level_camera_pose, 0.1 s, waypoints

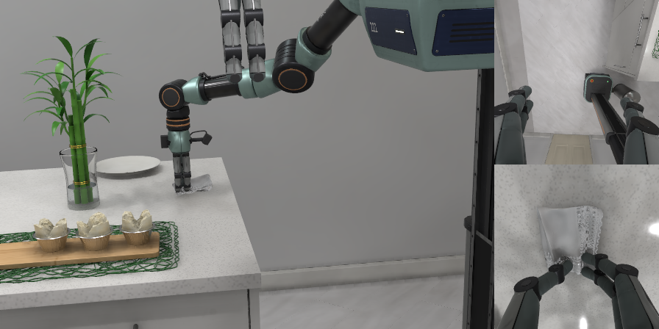R -188 484 1684, -1 100 4, 20 4 -98, 12, tips 0 -14 145, 12 15 146, -12 14 146. L -13 75 740, 0 100 0, -12 0 99, 126, tips 0 75 145, 12 -74 147, -12 -74 147. Camera 1415, -1 25 97, 100 4 0
R453621671499600504520504402012t500500500i500500500m500500500 L497519435500600500488500599126t500500500i500500500m500500500

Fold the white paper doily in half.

R453616671499600503520503402023t500492501i500506501m500507501
